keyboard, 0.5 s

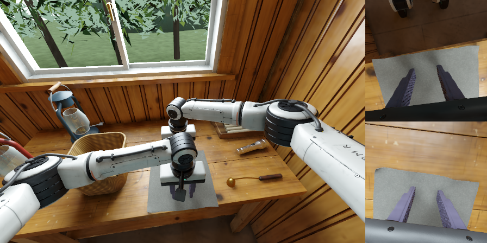R -16 531 390, 0 100 0, 100 0 9, 50. L -1 529 221, 0 100 0, -100 0 -9, 50. Camera 559, 0 64 76, 100 0 0

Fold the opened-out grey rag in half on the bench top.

R> f19 L> f19
